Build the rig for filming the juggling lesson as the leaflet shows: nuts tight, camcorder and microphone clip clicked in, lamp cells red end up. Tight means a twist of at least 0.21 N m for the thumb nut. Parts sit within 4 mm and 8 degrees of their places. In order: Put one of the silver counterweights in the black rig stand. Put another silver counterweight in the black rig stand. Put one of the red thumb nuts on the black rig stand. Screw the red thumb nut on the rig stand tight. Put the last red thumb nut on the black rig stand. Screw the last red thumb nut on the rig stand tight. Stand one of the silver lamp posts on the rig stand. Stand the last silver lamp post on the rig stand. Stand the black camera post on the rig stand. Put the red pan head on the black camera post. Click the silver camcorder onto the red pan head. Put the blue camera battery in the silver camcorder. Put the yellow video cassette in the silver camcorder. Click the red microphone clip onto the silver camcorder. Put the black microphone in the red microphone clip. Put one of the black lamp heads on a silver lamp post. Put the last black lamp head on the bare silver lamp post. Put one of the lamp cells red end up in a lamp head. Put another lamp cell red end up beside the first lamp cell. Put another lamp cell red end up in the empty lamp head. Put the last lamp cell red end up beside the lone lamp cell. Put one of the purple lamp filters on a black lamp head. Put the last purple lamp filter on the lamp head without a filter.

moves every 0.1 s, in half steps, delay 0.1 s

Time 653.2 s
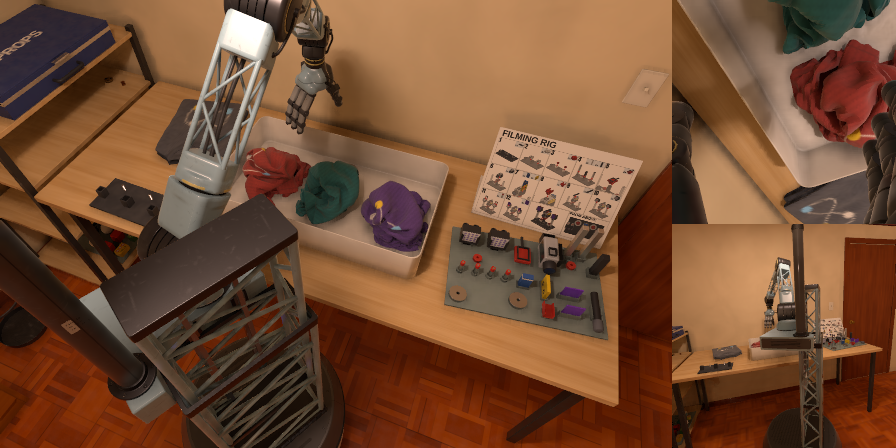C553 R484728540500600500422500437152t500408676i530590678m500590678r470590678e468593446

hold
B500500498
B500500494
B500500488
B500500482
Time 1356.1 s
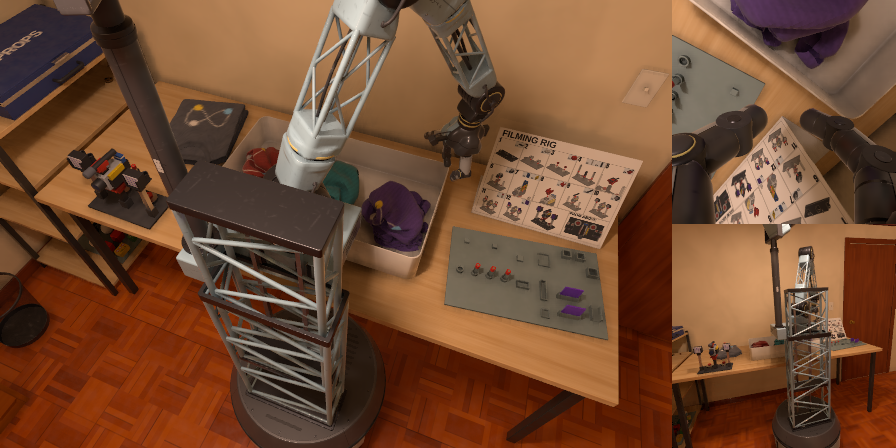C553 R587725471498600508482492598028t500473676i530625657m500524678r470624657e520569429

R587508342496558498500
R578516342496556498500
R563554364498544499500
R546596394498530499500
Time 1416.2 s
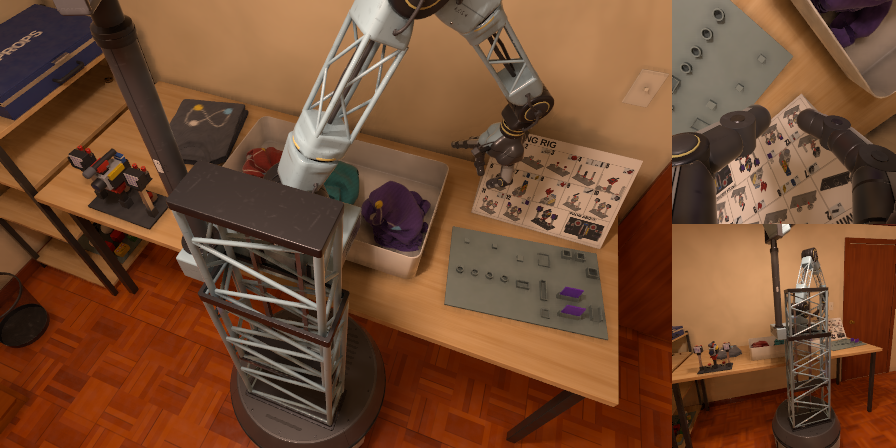C553 R610720458495599509466490593022t500476676i530624657m500522678r470623659e528572427

R676506358499556497500
R672502354499554497500e599560479
R672504358499554497500
R657524376497542496500
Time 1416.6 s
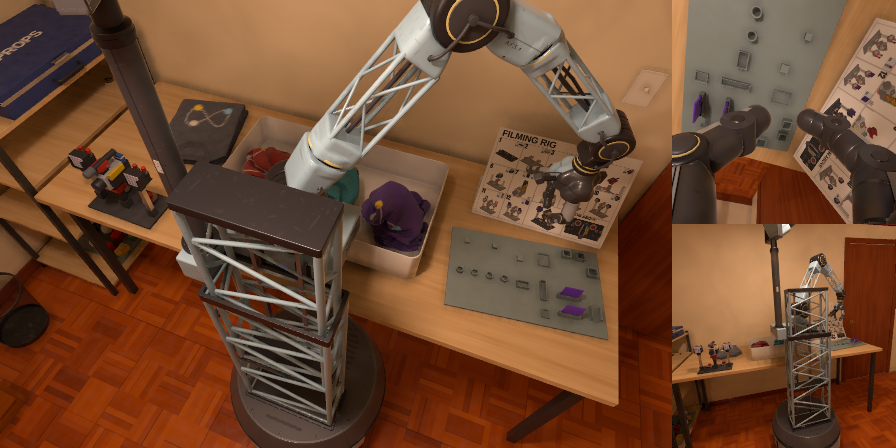C553 R645721428499599510505490599022t500476676i530624657m500522678r470623659e549583423

R637548390499530497500
R607580416499518497500
R569622449
R531650482
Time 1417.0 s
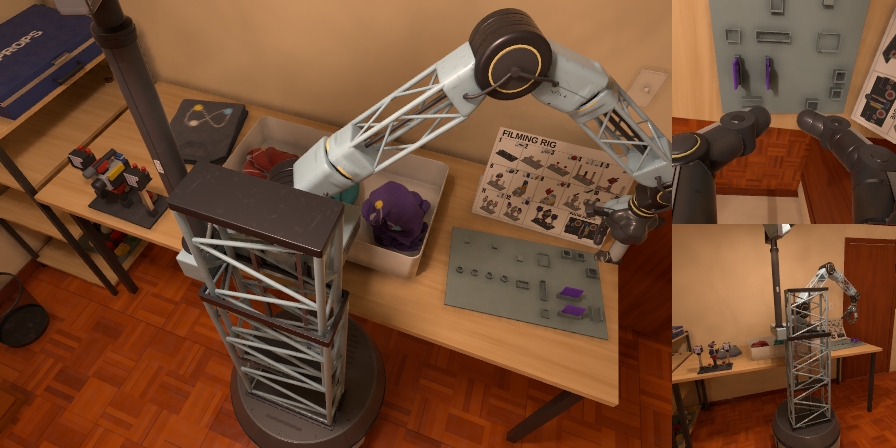C553 R671733407501599510525490596022t500476676i530624657m500522678r470623659e570601416

R511650501
R504628506
R498606504
R496584503
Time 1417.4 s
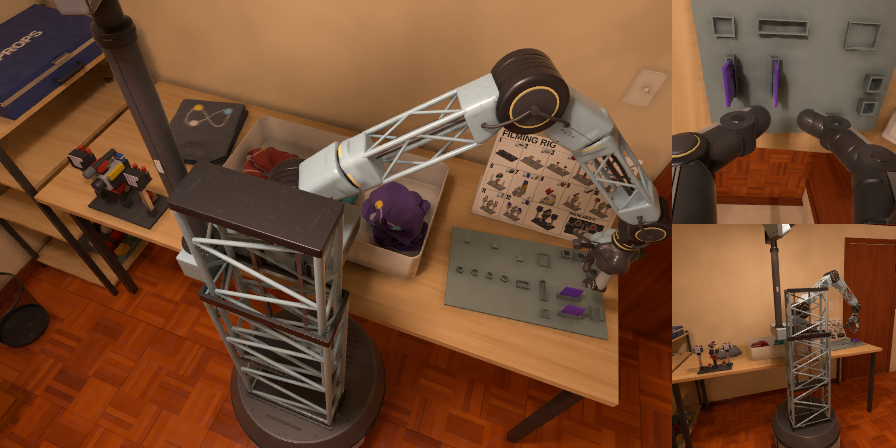C553 R673761405501600510525490596022t500476676i530624657m500522678r470623659e583617413

R495560502e519532507
R496536503
R496516503
hold
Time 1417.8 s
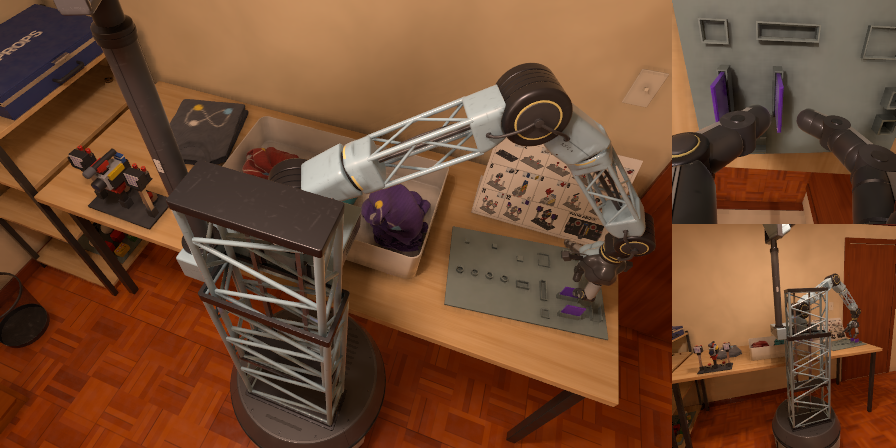C553 R673772405502600509524490597022t500476676i530624657m500522678r470623659e587624413

hold
hold
hold
R501504498t500502500m500499500r500502498
R502510496
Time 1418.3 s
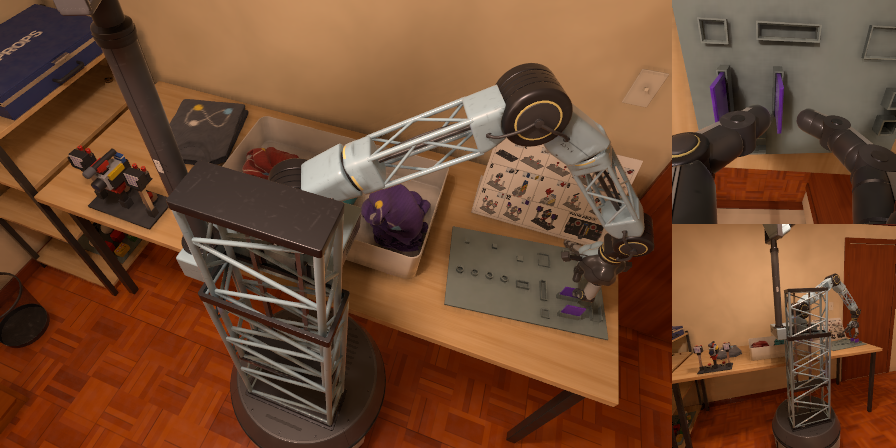C553 R673772405502600509524490597022t500476676i530624657m500522678r470623659e587624413

R499518497t500504498i500499501m500494498r500501499
R498522499499500502500t500502500i500500499m500499500r500502498
R498520499t500502500m500499500
R500516500t500504499i500499501m500495499r500501499
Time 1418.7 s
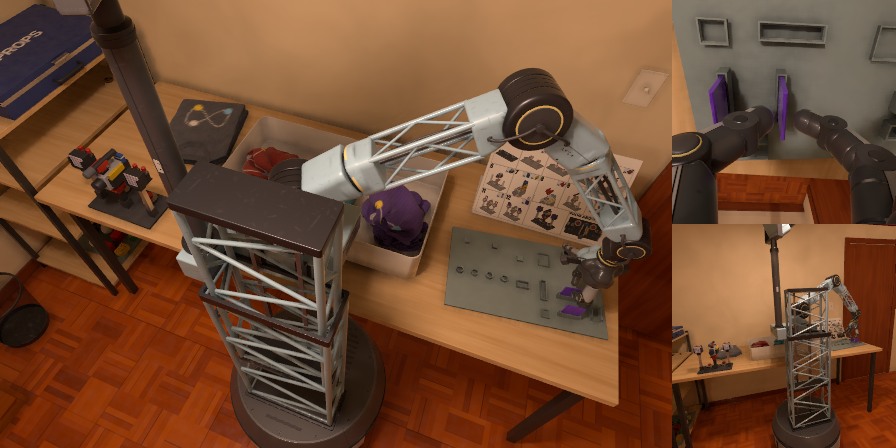C553 R673776405501600509524491597016t500479675i530623659m500519677r470621660e589627413

R498510499t500501500i500503497m500499500r500503497
R498506499t500499501i500505496m500501501r500505496
R500502500498500499500t500498501
Rr500503497
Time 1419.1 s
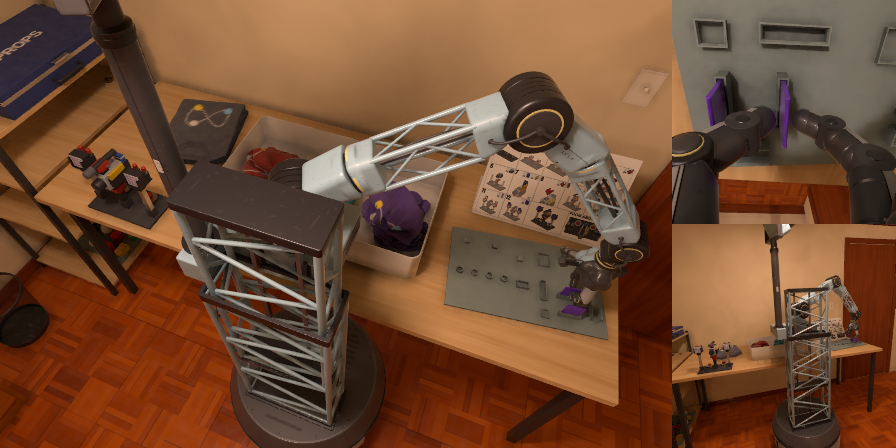C553 R672778405501600509524491597014t500480676i530623659m500518678r470623659e590628413

Ri500501499
hold
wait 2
R500502500t500504500m500496500
Rt500505500m500495500
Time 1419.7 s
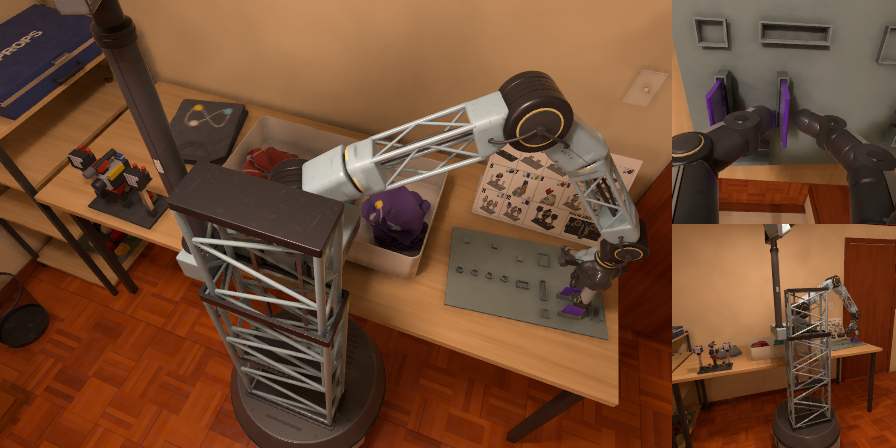C553 R673778405502600508524492597016t500479676i530625657m500518678r470624657e590628413

Rt500505500m500494500
Rt500505500m500494500
R498500499t500505500m500494500
Rt500505500m500494500
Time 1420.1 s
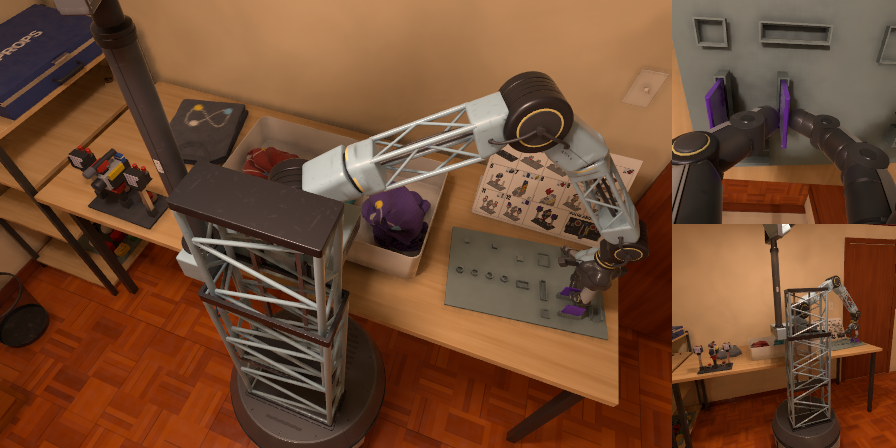C553 R673778405502600508524492597004t500485676i530625657m500512678r470624657e590629413

Rt500501500m500498499
Rt500504498i500498502m500492496r500498502
Rt500508496i500494505m500486493r500493506
Rt500510495i500493506m500483492r500493506
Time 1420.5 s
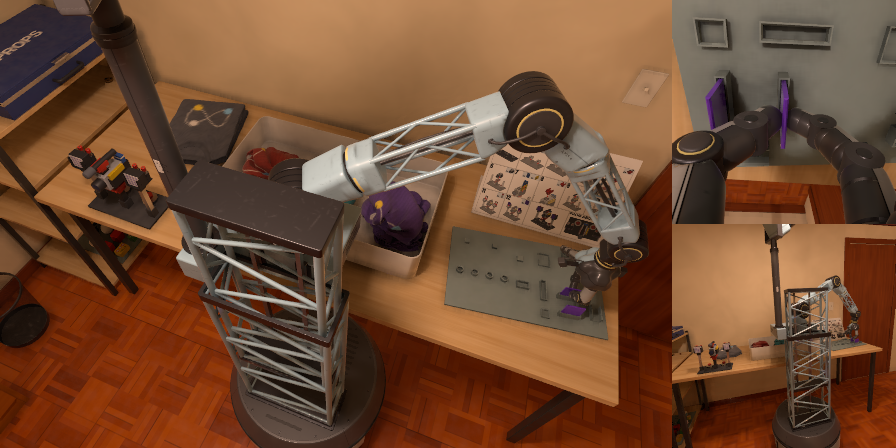C553 R673778405502600508524492597000t500487676i530624658m500510678r470624658e590628413

Ri500492506r500492506
Ri500492506m500483492r500492506
Ri500492506r500492506
Ri500492505r500492505
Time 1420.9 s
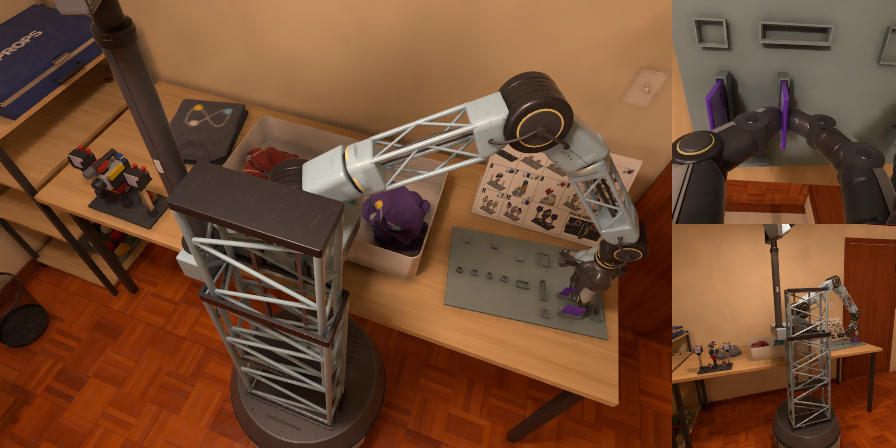C553 R673778405502600508524492597000t500488675i530614666m500510678r470613666e590629413

R500498500i500492505r500492505
R500496500i500492505r500492505
R500494500i500492505r500492505
R500492500
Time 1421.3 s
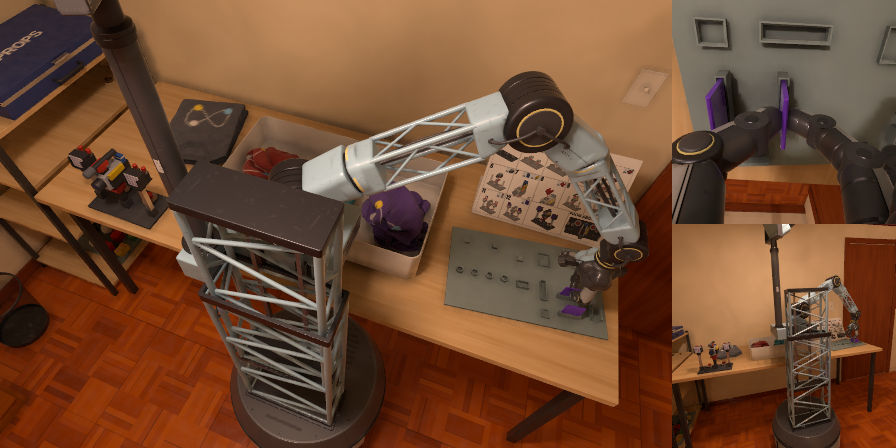C553 R673778405502600508524492597000t500488675i530604672m500510678r470604672e590628413

R500488500
R500482500
R498478499
R498472499
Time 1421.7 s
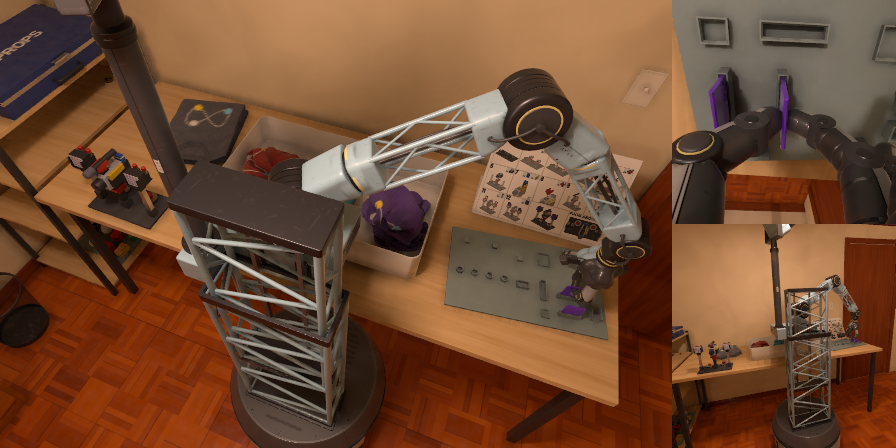C553 R673775405502600508524492597000t500488675i530600675m500510678r470599675e589627413

R496468498
R499470497
R501476498
R503488499
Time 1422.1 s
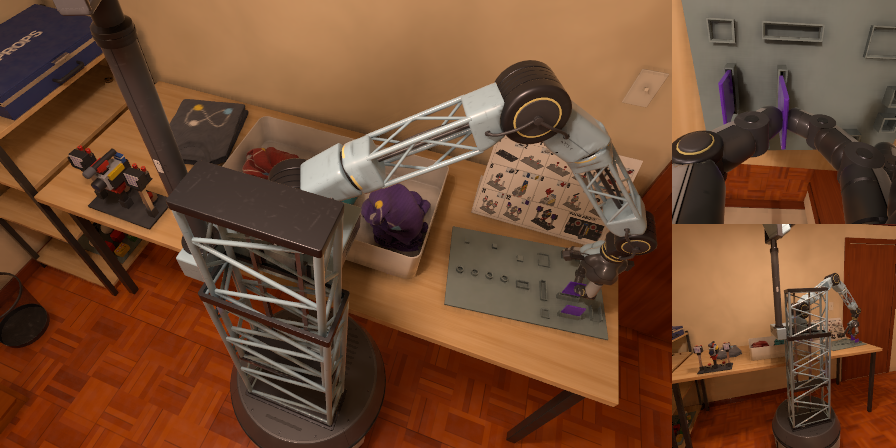C553 R672769404502600508524492597000t500488675i530600675m500510678r470599675e587623413

hold
hold
R500500500
hold
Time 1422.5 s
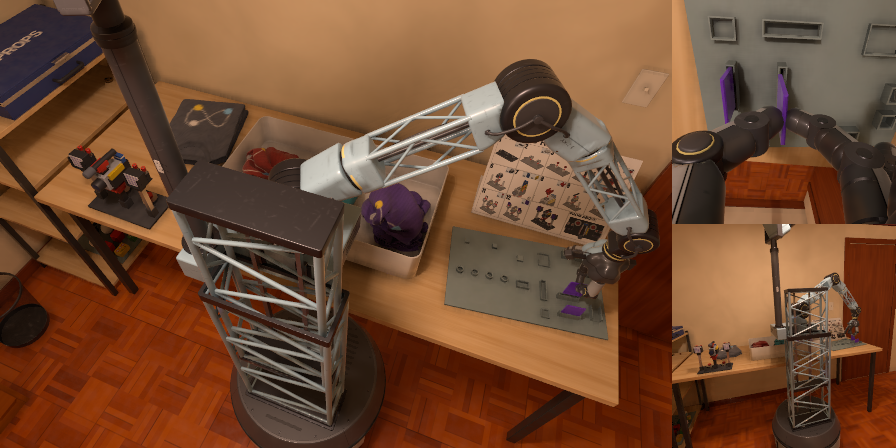C553 R673769404502600508524492597000t500488675i530600675m500510678r470599675e586622413

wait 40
R500488500
R500472500
R500450500
R500432500
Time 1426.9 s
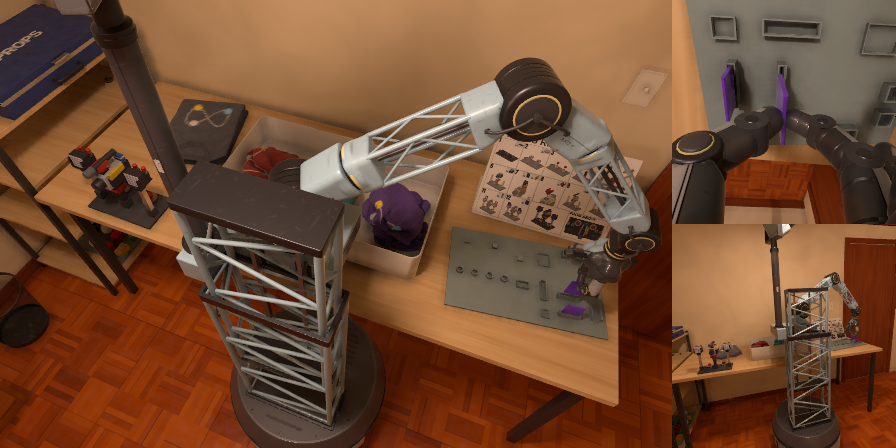C553 R673766404502600508524492597000t500488675i530600675m500510678r470599675e586621413

R499410502
R495394506
R481376517
R464366534
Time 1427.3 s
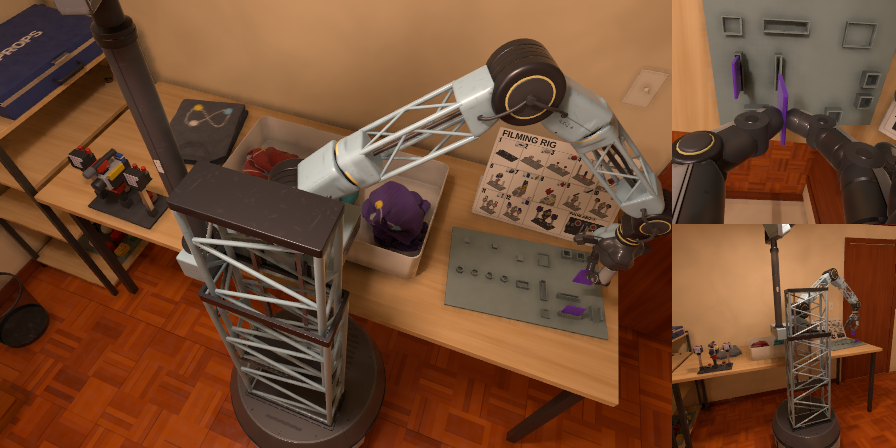C553 R672749404502600508524491597000t500488675i530599675m500510678r470599675e579611414

R437376558
R411396579e404410543
R387428597501502503500
R364454612
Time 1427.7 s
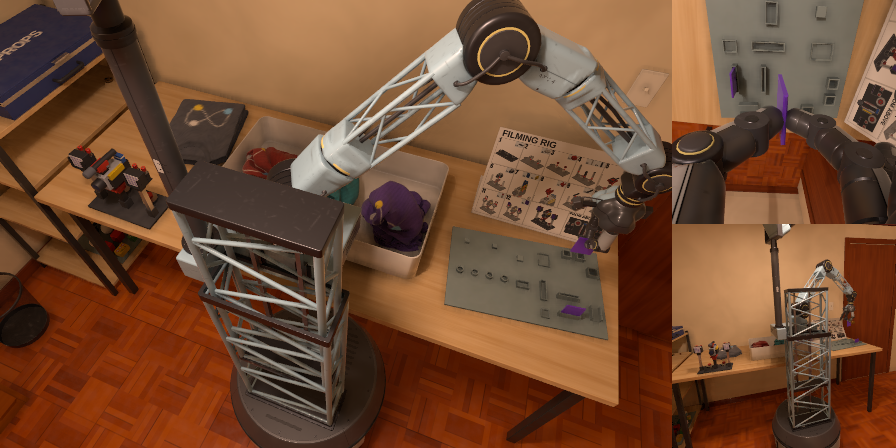C553 R661725415503600508524491597000t500488675i530599675m500510678r470599675e562593420

R346476622499502502500
R342486626499502502500
R340492625501502503500
R338496622501502503500
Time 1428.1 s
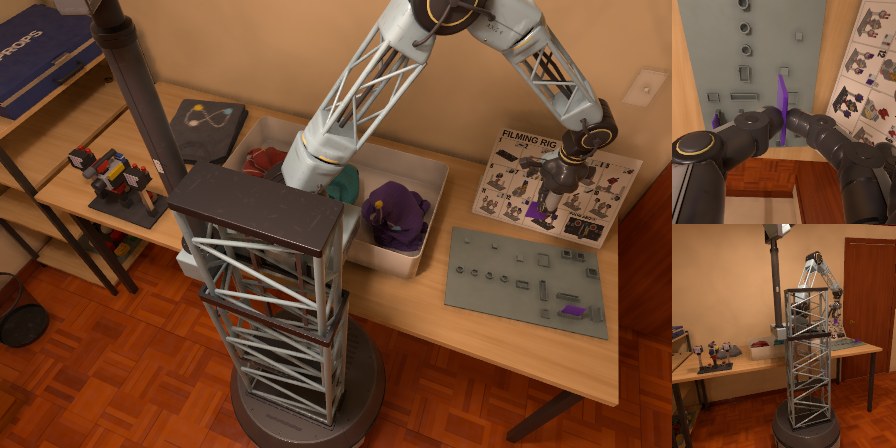C553 R632718439503600508526491596000t500488675i530599675m500510678r470599675e539577428

R334500620501502503500
R337500619501502503500
R342500613501502503500
R343500607501502503500
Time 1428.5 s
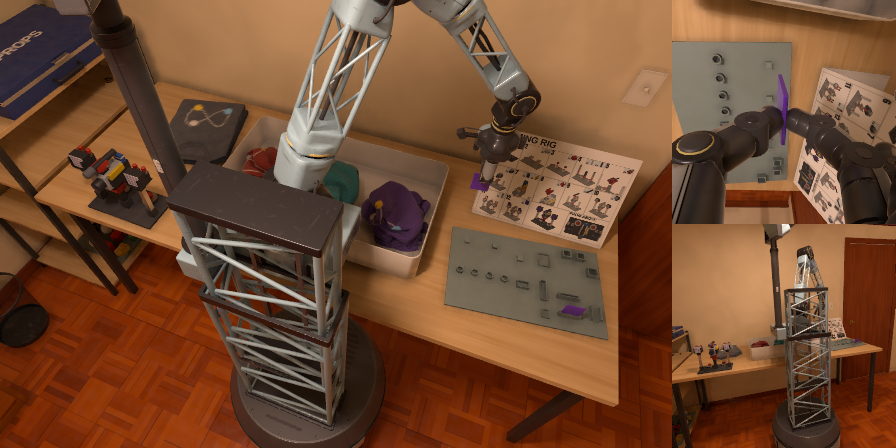C553 R598717464503600509528491596000t500488675i530599675m500510678r470599675e517568431

R337498604501502503500
R337494599501502503500
R341490597501502503500
R341492592501502503500
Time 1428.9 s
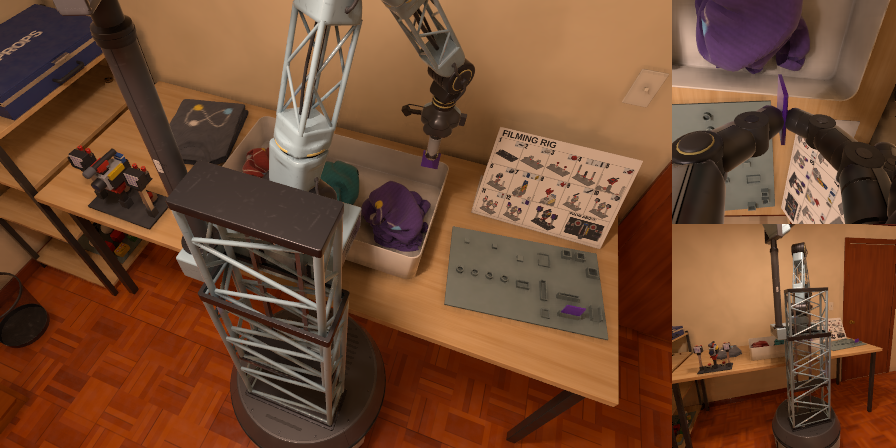C553 R566717485503600509530491595000t500488675i530599675m500509678r470599675e500564431

R335496590502502501500
R329500584502502501500
R324502580501502503500
R322502575501502503500
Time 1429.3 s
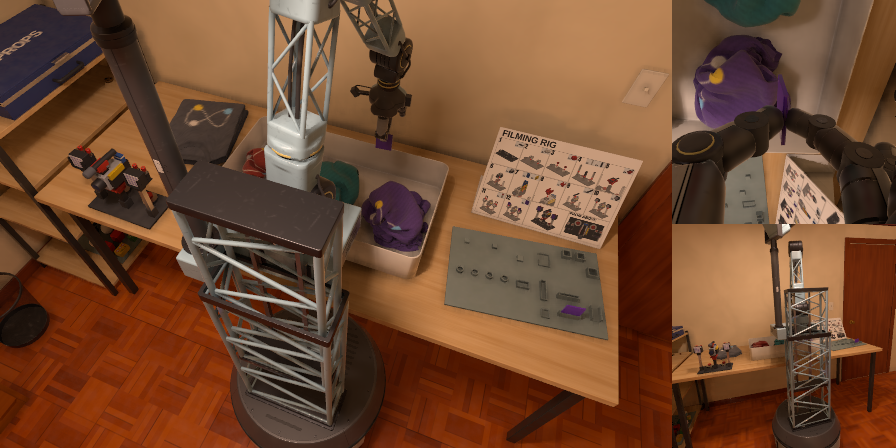C553 R532716504504600509531490594000t500488675i530599675m500509678r470599675e489562430

R321500572501502503500
R319500562
R317502548501502503500
R318504533
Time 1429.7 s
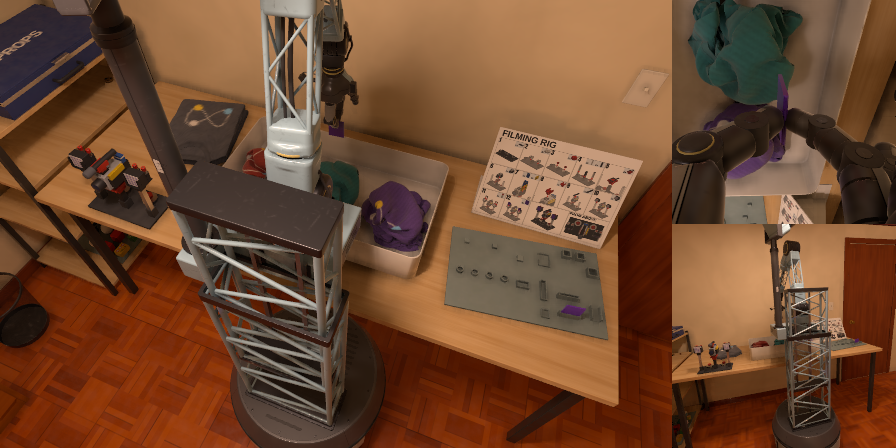C553 R496716518504600508533491594000t500488675i530599675m500509678r470599675e483563434

R317502517501502503500
R318500506
R317502494501502503500
R318508486501502503500
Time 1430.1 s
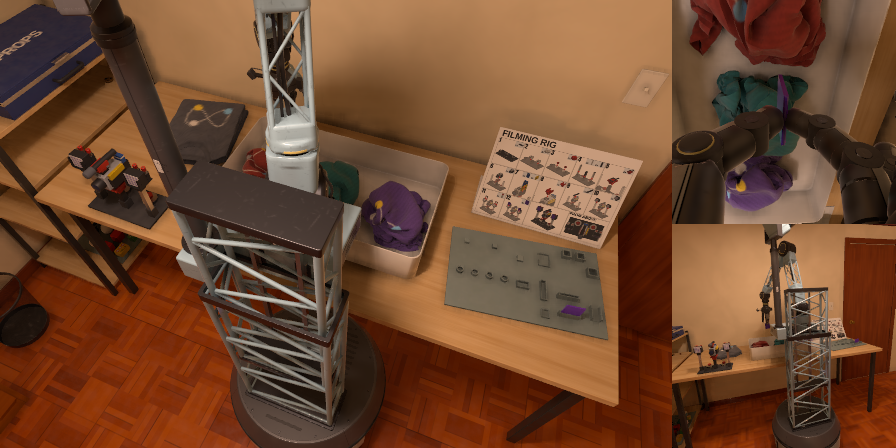C553 R458717522505600509535490593000t500488675i530599675m500509678r470599675e476564439

R321508472
R327508455500502504500
R331504441
R332500433501502503500
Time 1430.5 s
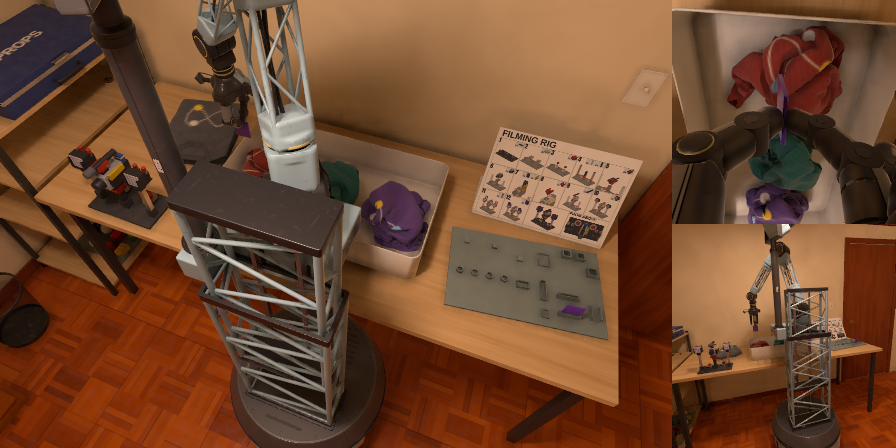C553 R422718517505599509536490593000t500488675i530599675m500509678r470599675e466566445

R332496429499502502500
R332496420
R336498417
R344498419
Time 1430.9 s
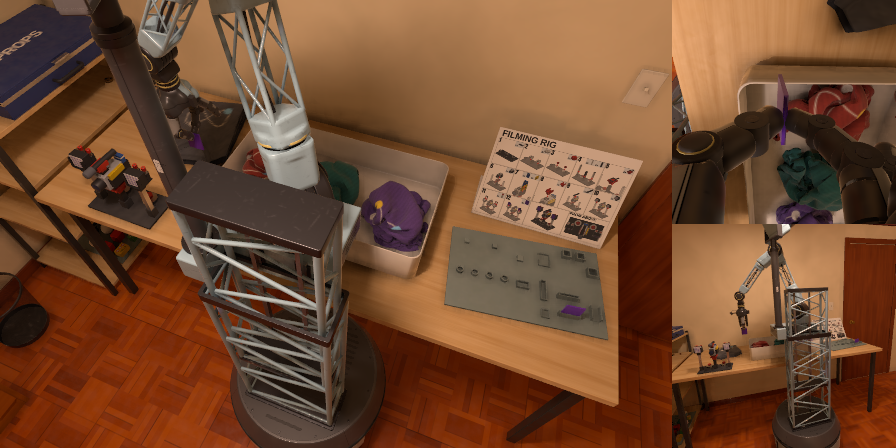C553 R388718502505599509538490592000t500488675i530599675m500509678r470599675e453569448

R355500422
R374500433
R392500448
R413506463
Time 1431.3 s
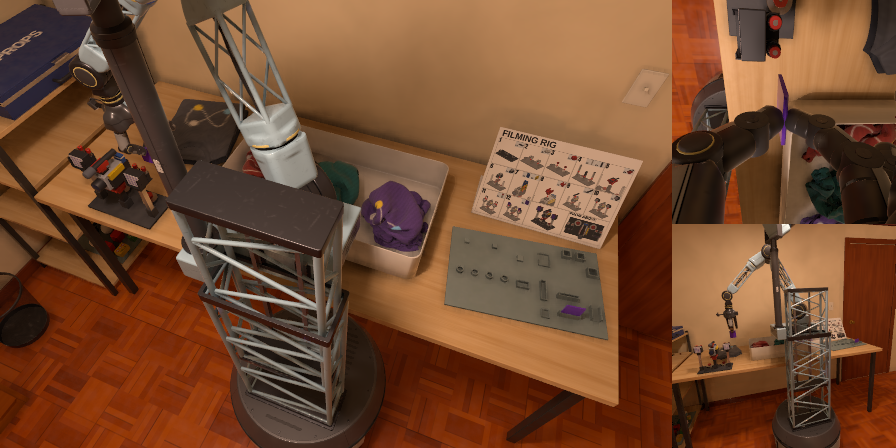C553 R358718486505599509538490592000t500488675i530599675m500509678r470599675e437574450

R436514472
R462524482
R481526493
R496518500
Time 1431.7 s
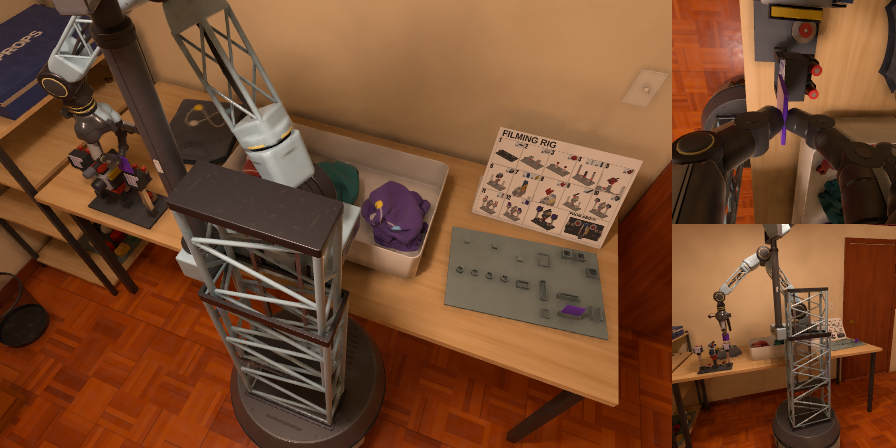C553 R343720480504600509538490592000t500488675i530599675m500509678r470599675e427579451

hold
R503500499
hold
hold
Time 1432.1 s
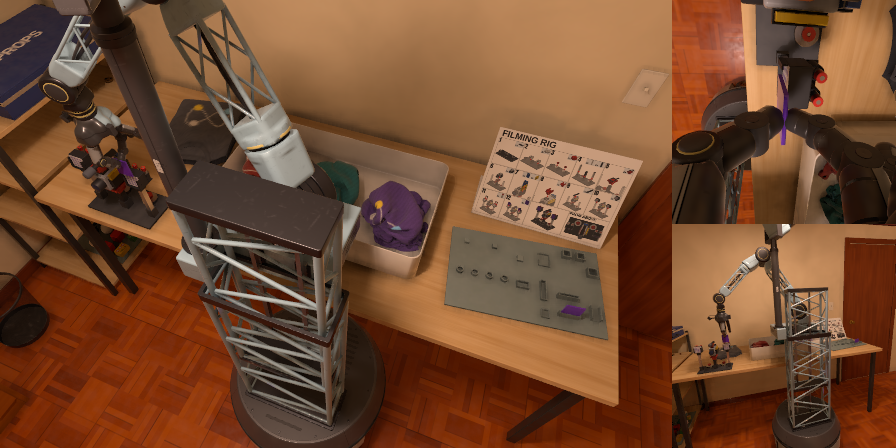C553 R342723480504600509538491592000t500488675i530599675m500509678r470599675e426580452

hold
R501500503
R502504505499502502500
R502508510497502501500
R504510511496500503500
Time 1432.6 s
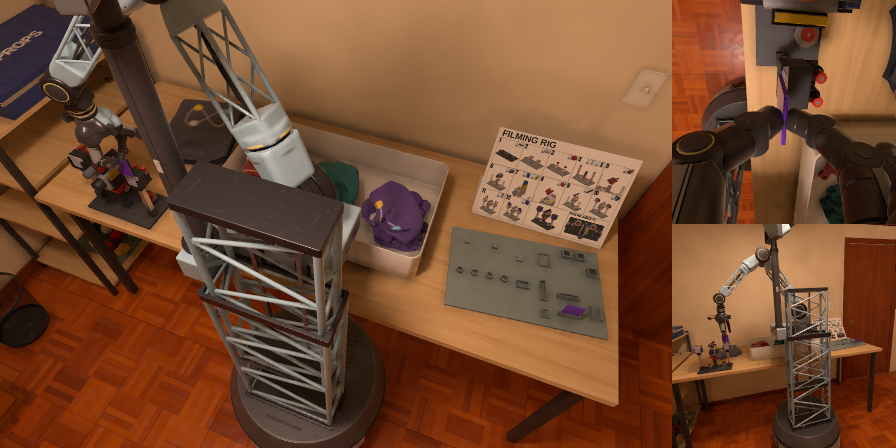C553 R342723480503600509538491592000t500488675i530599675m500509678r470599675e426580452

R502512510496500503500
R502512505496500503500
R503510504
R502508501
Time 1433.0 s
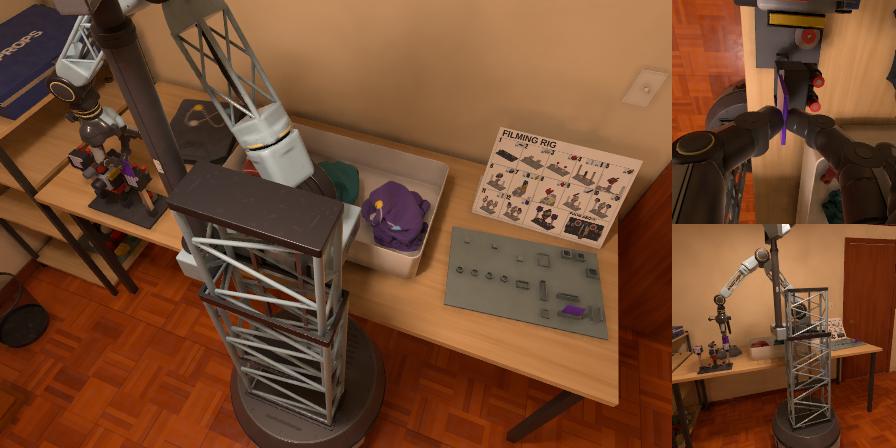C553 R343725482502600506538494592000t500488675i530599675m500509678r470599675e426581455

R502506501
hold
R502502501
hold
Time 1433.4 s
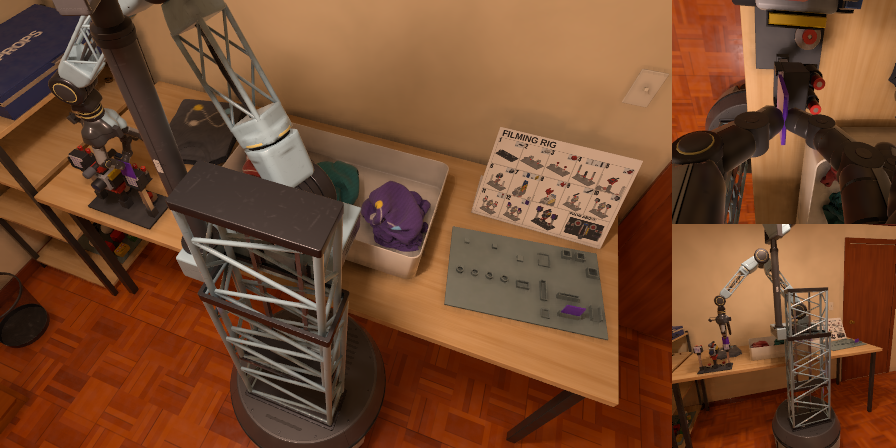C553 R343727483502600506538494592000t500488675i530599675m500509678r470599675e426582456

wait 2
R500500500
R500502500
R498504499
R498506499
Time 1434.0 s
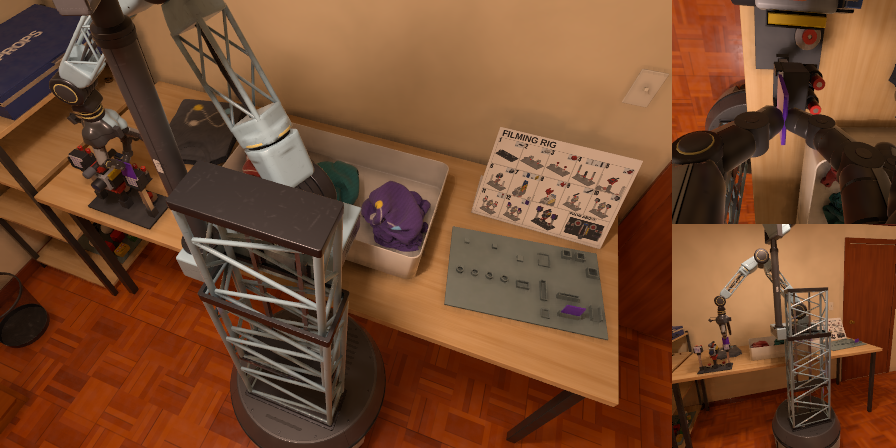C553 R343727483502600506538494592000t500488675i530599675m500509678r470599675e426582456

R498508499
R500510500
R500510500
R500510500
